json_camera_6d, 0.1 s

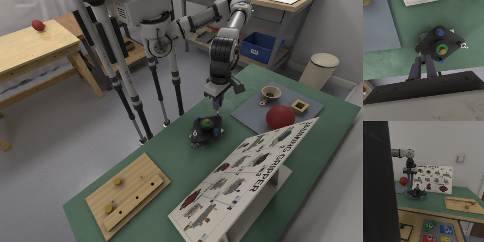R 139 -62 658, 9 63 77, -68 60 -41, 14. Base. Camera 618, -9 -63 -77
{"arm": {"position": [0.139, -0.062, 0.658], "rotation": [0.727, 0.483, -0.489, -0.681, 0.604, -0.415], "gripper": 0.014}, "base": [0.000, 0.000, 0.000]}

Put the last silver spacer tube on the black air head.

{"arm": {"position": [0.148, -0.060, 0.670], "rotation": [0.729, 0.479, -0.488, -0.677, 0.611, -0.411], "gripper": 0.008}, "base": [0.000, 0.000, 0.000]}
